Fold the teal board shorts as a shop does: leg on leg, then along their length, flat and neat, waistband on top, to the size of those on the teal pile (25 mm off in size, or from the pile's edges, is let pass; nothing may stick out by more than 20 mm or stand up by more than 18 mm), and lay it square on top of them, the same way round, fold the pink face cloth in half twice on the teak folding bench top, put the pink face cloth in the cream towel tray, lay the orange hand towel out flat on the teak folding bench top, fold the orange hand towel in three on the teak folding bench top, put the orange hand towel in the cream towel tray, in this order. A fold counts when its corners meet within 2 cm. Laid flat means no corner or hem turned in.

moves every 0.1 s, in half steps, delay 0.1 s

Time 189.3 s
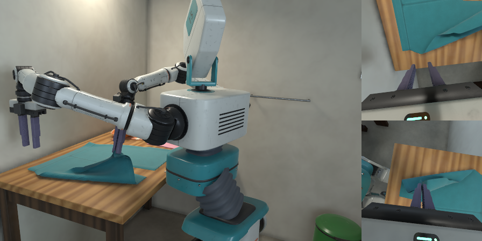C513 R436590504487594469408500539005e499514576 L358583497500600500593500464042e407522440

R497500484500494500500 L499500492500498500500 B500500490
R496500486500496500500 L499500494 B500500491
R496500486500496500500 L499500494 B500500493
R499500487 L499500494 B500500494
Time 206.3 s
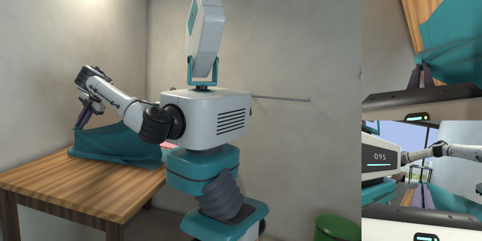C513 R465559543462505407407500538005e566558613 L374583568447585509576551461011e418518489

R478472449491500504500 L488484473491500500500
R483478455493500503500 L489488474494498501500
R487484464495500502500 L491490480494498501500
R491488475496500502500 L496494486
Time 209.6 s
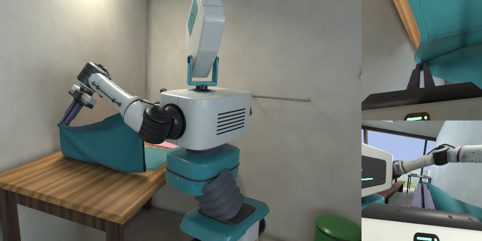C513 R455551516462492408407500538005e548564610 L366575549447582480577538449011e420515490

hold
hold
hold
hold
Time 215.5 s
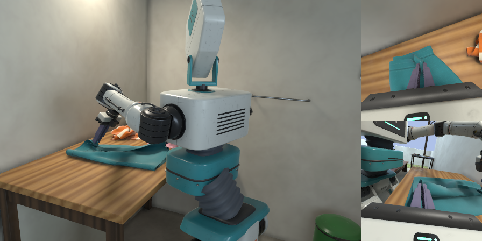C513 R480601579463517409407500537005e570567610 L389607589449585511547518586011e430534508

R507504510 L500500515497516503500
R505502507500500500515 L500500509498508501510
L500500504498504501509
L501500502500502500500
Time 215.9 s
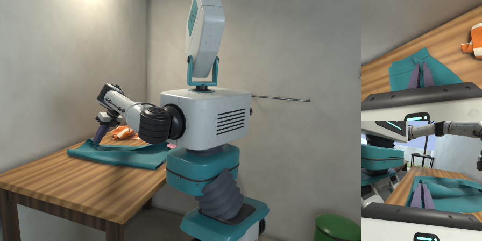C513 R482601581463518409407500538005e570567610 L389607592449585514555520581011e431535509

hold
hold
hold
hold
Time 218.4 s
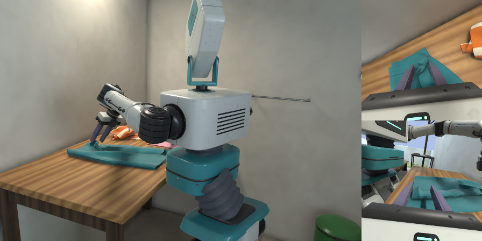C513 R482601581463518409407500538060e571567610 L389607592449585514556520580050e431535509

R493490494511500495500
R490488491516500493506 L501498497502500499500
R486484489522500490500 L501498497504500500500
R485482487526500491504 L501496497
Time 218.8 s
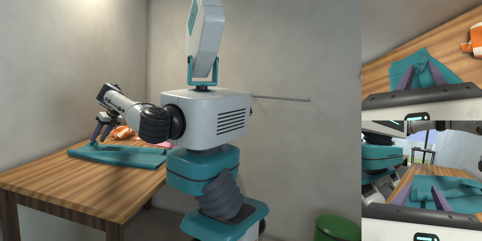C513 R480600580464526411407500537066e571564611 L390607591449585515556520580050e430534508

R483484486528500490500 L501498497502500499500
R483486486527500488503 L501498497504500498500
R483488486527500488500 L501500497
R483492486528500490503 L501500497502500499500
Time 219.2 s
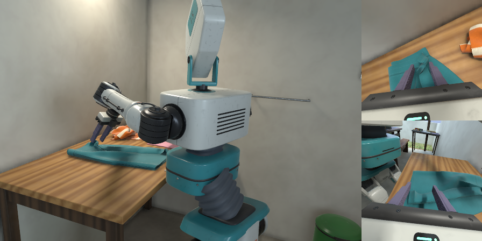C513 R476596577467547418407500537073e571557612 L390606591449584517556517581050e428533506

R485494485528500490500 L504500498504500500500
R485496485528500490504 Le497486493
R485500485529500487500 L501498497502500499500
R485502485529500487500 L503498497504500498500
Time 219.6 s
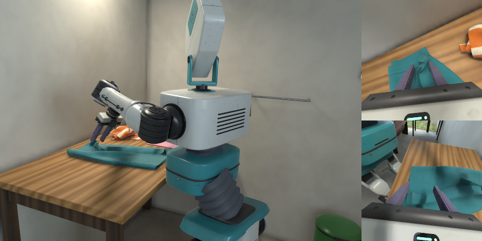C513 R472595573473569433407500537080e566550614 L390606590449584519556515581050e427531505

R484504483528500490500
R483508481528500490505 L499502498504500500500
R482512479527500488500e453462497 L501502497504500500500
R481512478527500488503 L501502497504500500500
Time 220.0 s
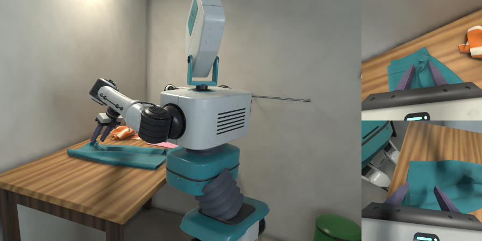C513 R469596569479583448407500537085e558544614 L391606590449584522556513582050e426530503

R481514476530500489500 L499502498504500500500
R481516478530500489500 L501502497
R482518479528500490500 L501504497504500498500
R485522480528500490505 L502504499504500500500
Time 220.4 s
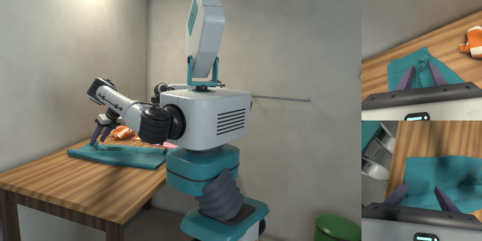C513 R465599564487594468407500537088e544536611 L391607589449583524556511582050e424529501

R488524483528500490500 L501504497504500500500
R491524489527500488500 L503506497504500500500
R494524496526500489500 L503508497506500499500
R497528499523500492500 L504508498506500499500
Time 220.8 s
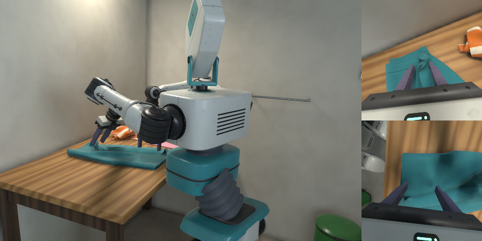C513 R462605561497600491407500537093e530530606 L391608589449582527556507582050e423529500

R500532500514500496500 L503510497508500499500
R500534500504500498503 L503512497512500497500
R500528500 L504512498510500498500
R500518500500500500500 L504508498506500499500
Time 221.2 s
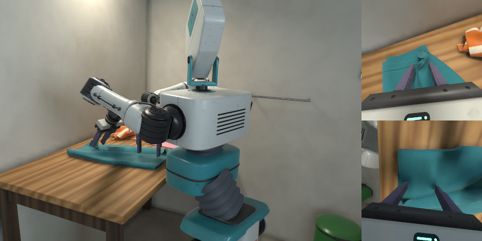C513 R462611561500600500407500538093e523531602 L392610588450580533556501583050e420528496

R500510500 L504504500504500498500
hold
R500500500 L500500500
hold
hold
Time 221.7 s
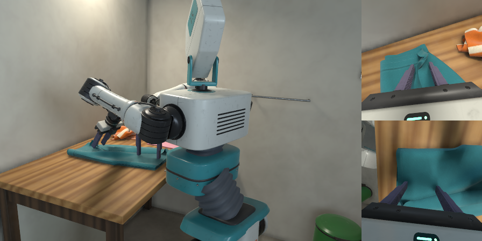C513 R462614561500600500407500538096e523532602 L392611588451580535556498583050e419529495

hold
R501500502 L499500503
R502500505 L500500504
R505502511 L503500507
R506504515 L504500509502500499500
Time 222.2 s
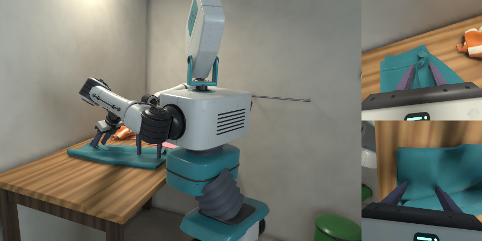C513 R462614561500600500407500538096e523532603 L392611589451580535556498583050e419529496

R508504518 L504500514504500500500
R508502523 L503500516504500500500
R509500525 L505500517504500500500
R511500526 L505500517504498500500
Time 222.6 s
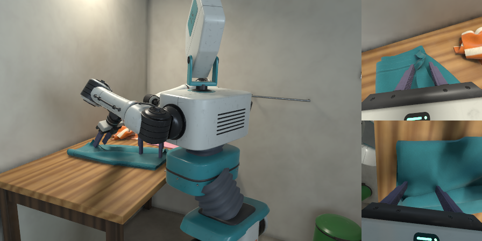C513 R464614566500600500407500538096e526533604 L393611592451579537556496583050e420530497

R511500526 L504500518506498499500
R509500526 L504498518506500499500
R509500525502500499500 L503498516504500500500
R511500526 L503500516504500500500
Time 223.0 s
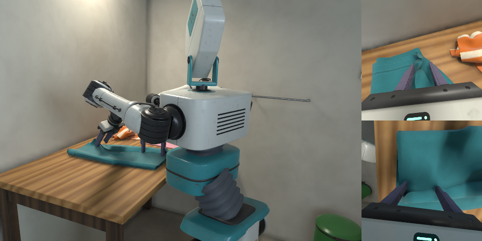C513 R466614572500600500407500538096e531533607 L394611596451577540555492583050e421531499

R511500526e518492505 L504500518506500499500
R511500526500500500497 L504498518506500499500
R509500526500500500496 L504498518506500499500
R509500526500500500509 L504498518504500500500
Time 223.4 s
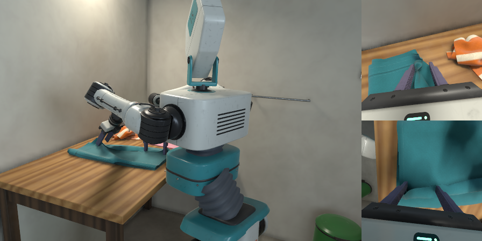C513 R468614577500600500407500537096e535532608 L395611599451576543555489583050e422533500

R510500524 L504498518504500500500
R510500524 L503498516506500499500
R509500520 L502498514
R507500516 L500498511503500501500
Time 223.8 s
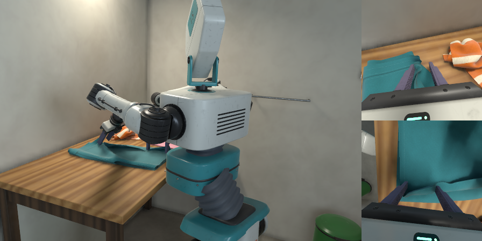C513 R471614583500600500407500537095e539533610 L395610603451574546555485582050e423534502

R505500511 L501500508503500501500
R501500508
hold
hold
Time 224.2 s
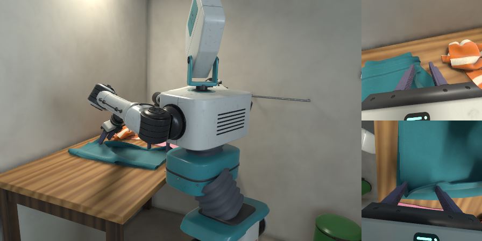C513 R471614585500600500407500537095e541533610 L396610605451574547555485582050e424535503

hold
R504502505 L498496501
R508502514 L498490501
R512502523 L498482496502500499500
R516500532 L499478492
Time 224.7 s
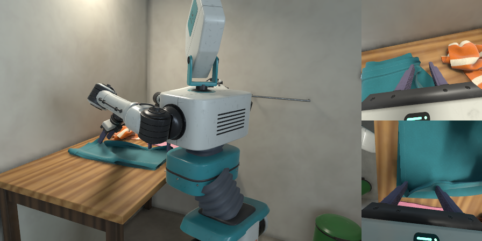C513 R473614587500600500407500537095e542533610 L395609605451574547555484582050e424534503

R518500536 L495474489
R518502536 L494472485497500499495e494474487
R516502532 L495472478495500498500
R514500527 L494474472491502495491
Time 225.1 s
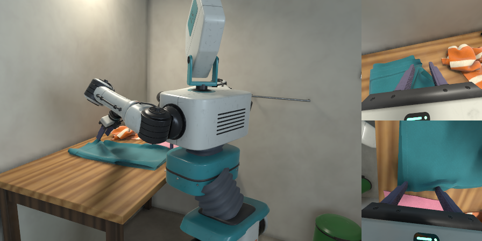C513 R476614594500600500407500538095e548534612 L394603602451574547555484582050e422530500

R512500523 L490476463489502494500
R510500522 L490478456489502496496
R509498520 L490480452489502496500
R507498516 L488480447489502496497
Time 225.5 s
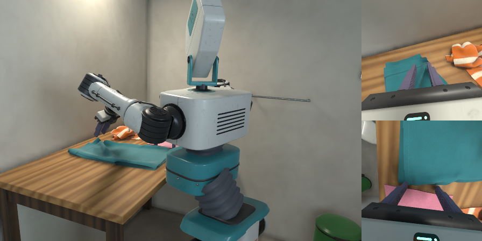C513 R479615600500600500407500537095e552534613 L392597593455579541556489582037e419524494

R506498513 L485482441489502496500
R505500511 L486484438489502496497
R503500507 L488490442489502496500
R502500504 L488492453492500497500
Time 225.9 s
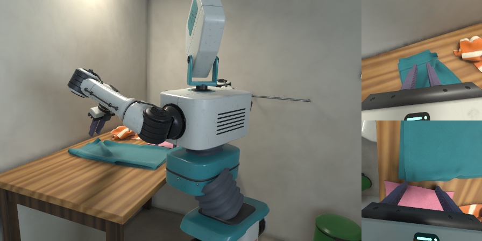C513 R480614603500600500407500537095e554535613 L390594581457583537557493582031e414520484

L492496466494500496500
L495498478
hold
L498500496
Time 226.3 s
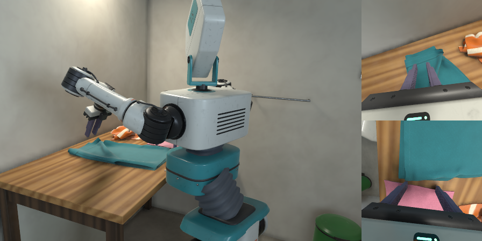C513 R481614603500600500407500537095e554535613 L388593573459585534557495582031e412518478

L500500500498500501500
hold
R500498500500500500493
R496492500501500502500 L499504503500498500500
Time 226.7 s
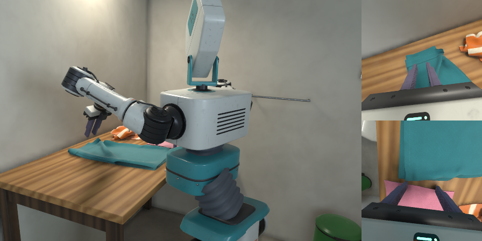C513 R481614603500600500407500537095e554535613 L388592573459585533557496582031e412518478

R489484500503500507476 L496506506500496500508
R480472500506500513500 L491510508498494501500
R471462499506500519460 L486514513499492503518
R460458498509500525473 L483520516497490503500
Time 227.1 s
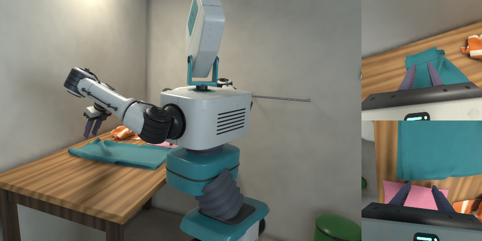C513 R477609603493600503408492537061e555533613 L386594575458585531554497584047e413519480

R450460496512500527481 L482522519497488503506
R440476487510500528500e497488497 L482520519499488503500
R433492481509500525489 L483518516499490503505e515512530
R427500473510500522500 L485516515499492503500
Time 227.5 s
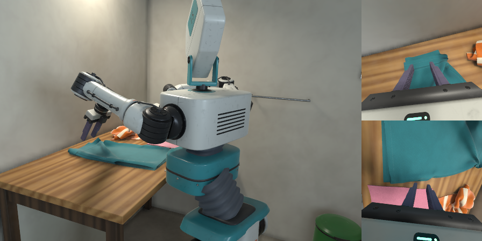C513 R465603601473596511411471536022e557531612 L382599579454585525547499588060e415523488

R422504466510500522490 L485514515501492502505
R423506464508498523500 L486516513501492502500
R426508465508498523490 L489514509501492502505
R437510471508500523500 L492518506499492503500
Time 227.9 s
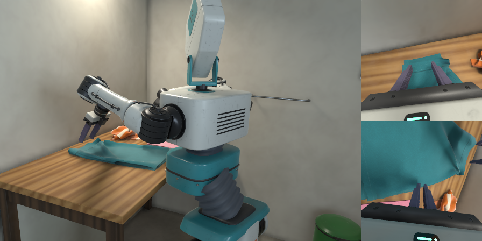C513 R448604594457589517417454533000e547532611 L379602582451584522541500591070e418526494

R451514478507500521500 L493522505499494503500
R468522486506500513500 L497526503
R483530492502500505500 L500528500
R492528497 L499522498
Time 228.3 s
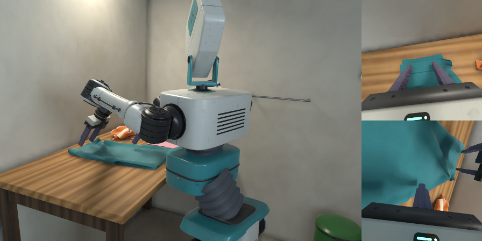C513 R439607590448583521423444531000e539536610 L378607583449584520538501593070e420530497

R496520500 L500516500
R497510499 L501508502
hold
L500500500
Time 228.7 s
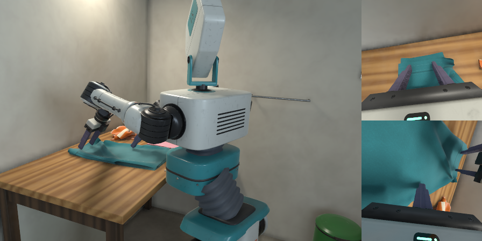C513 R438611589447582521424443530000e538539610 L378611583449584520538501593070e420532497

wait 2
R501502502 L500500500500498500500
R501506502
R500508500 L500500500
R500506500
R500506500
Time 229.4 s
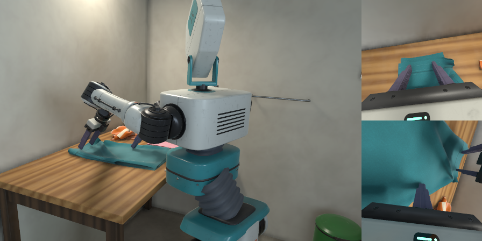C513 R438612589447582521424443530000e538539610 L378611582449584520537501593070e420532498

R500508500
R500508500
R500506500
R500506500
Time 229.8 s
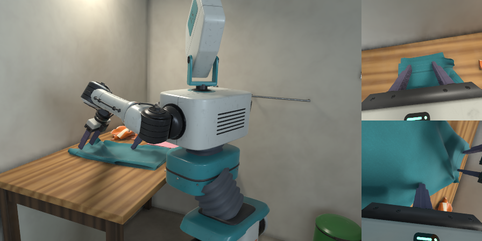C513 R438614589447582521424443530000e537540610 L378611582449584520537501593070e420532498

R500508500
R500508500
R502510499
R500500500
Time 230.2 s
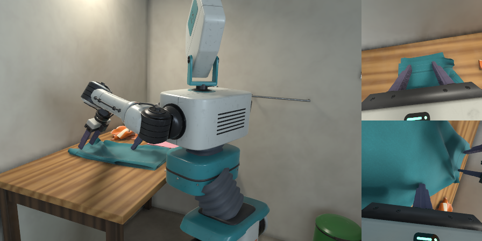C513 R438615589446582521424442530000e537541610 L378610582449584520537501593070e420532498

R500500500
hold
hold
hold
hold
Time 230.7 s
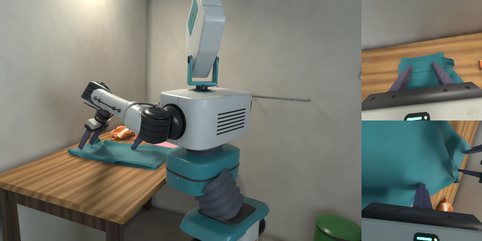C513 R438614589447582521424443530000e537541610 L378610582449584520537501593070e420532498

hold
L500504500
L500506500
L500508500
L500508500
L500508500
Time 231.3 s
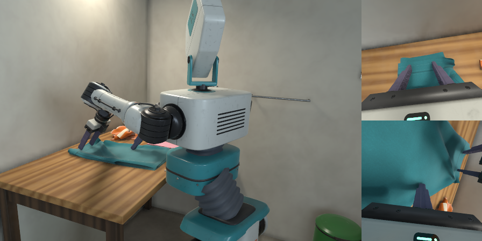C513 R438614589447582521424443530000e537541610 L378611582449584520537501593070e420533498

L500506500
L500506500
L500508500
L500508500
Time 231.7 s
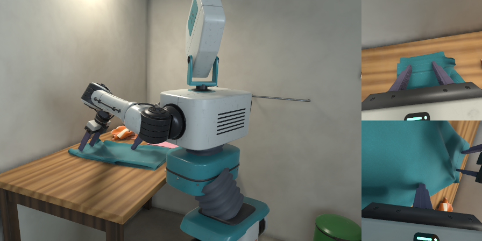C513 R438614589447582521424443530000e537541610 L378613582449584520537501593070e420533498

L500508500
L500508500
R500502500 L500508500
L500512500
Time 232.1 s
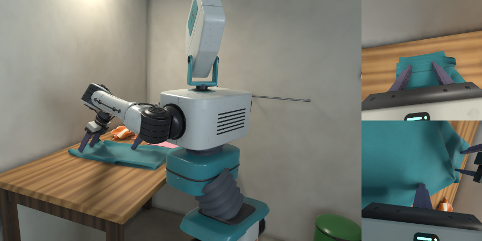C513 R438614589447582521424443530000e537541610 L378614582449584520537501593070e420534498

L500500500
L500500500
hold
R500500500
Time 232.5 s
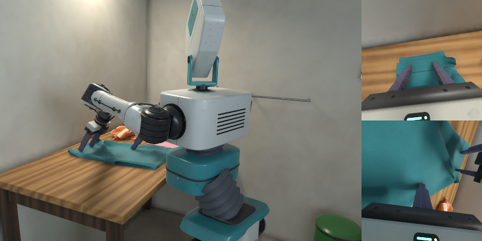C513 R438615589447582521424443530000e537541610 L378614582449584520537501593070e420534498

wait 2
R500502500
R500504500
hold
R500506500
L496504500
L491504500
L488502498
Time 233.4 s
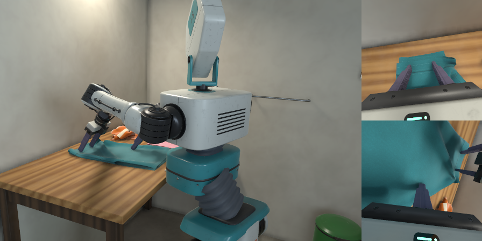C513 R438615589446582521424442530000e537541610 L378614582449584520537501593070e420534498

L487502499
L487502499
L487504499
L485504500
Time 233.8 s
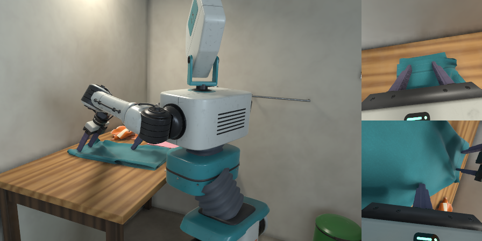C513 R438615589446582522424442530000e537541610 L376614582449584520537501593070e420535498

L484504498
L486504497
L486504497
L487504499
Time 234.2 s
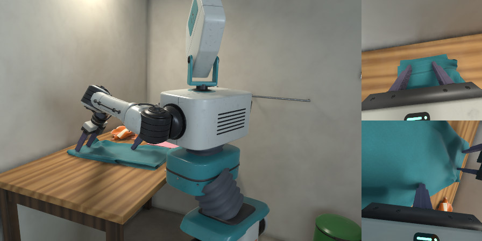C513 R438615589446582522424442530000e537541610 L374614582449584520537500593070e420536498

L484504498
L484504498
L486504497
hold
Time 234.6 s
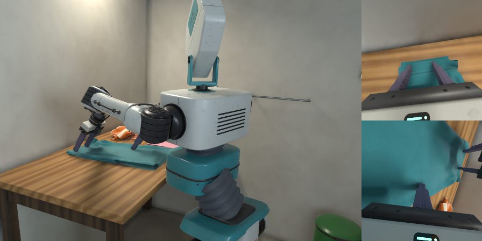C513 R438615589446582522424442530000e537541610 L372614582449584520537500593070e419536498

L491504500
L493504499
hold
hold
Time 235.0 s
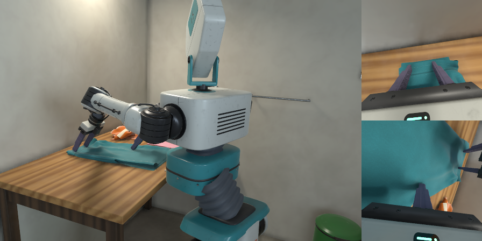C513 R438615589446582522424442530000e537541610 L371614582449584520537500593070e419537498

hold
hold
L496480500
L497460503501500502490
L506462524503500503490
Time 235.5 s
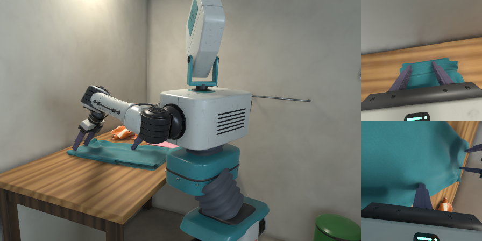C513 R438615589446582521424442530000e537541610 L371611582449584520537501593070e419536498

L519476544506500504460
L523482553506500504500
L522482551506500504460
L520494546506500504466
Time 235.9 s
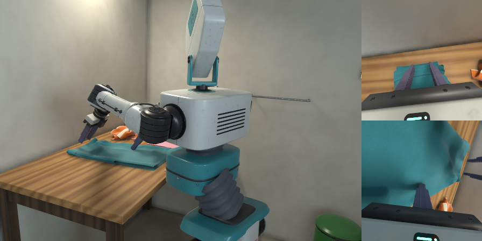C513 R438615589446582521424442530000e537541610 L374606590447582523537498593050e424535503

L516506541506500504472
L513510540504500505500
L514512537504500505500
L510530524
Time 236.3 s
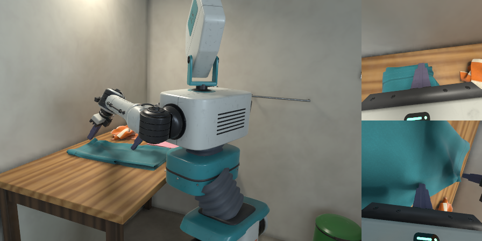C513 R438615589447582522424442530000e537541610 L378606599445580526537496593000e432540510

L501546508
L499540503
L498522501
L500510500
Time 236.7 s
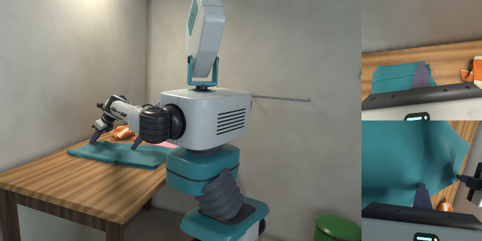C513 R438615589446582522424442530000e537541610 L379613602444579527537495593000e436546513

L500502500
L500486500
L504468498
L516468497
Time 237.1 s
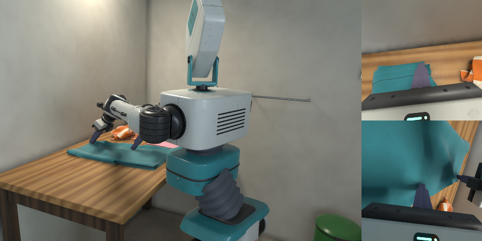C513 R438615589446582521424442530000e537541610 L379612603444578527537495593000e435546513

L530480494
L537488490
L535492489
L522518495
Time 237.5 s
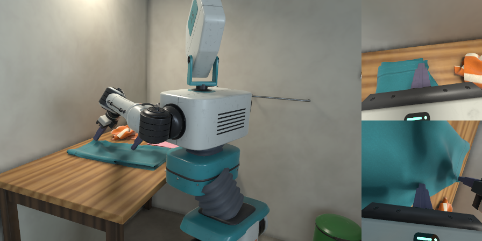C513 R438615589446582521424442530000e537541610 L386607601444578527537495593000e432538510

L505544498
L500542500
L500522500
L500510500
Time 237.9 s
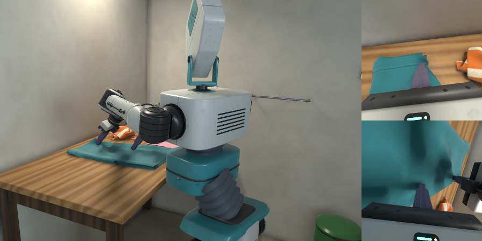C513 R438615589446582521424442530000e537541610 L388613600444578527537495593000e432540510

L500502500
L500484500
L503466501
L518468501
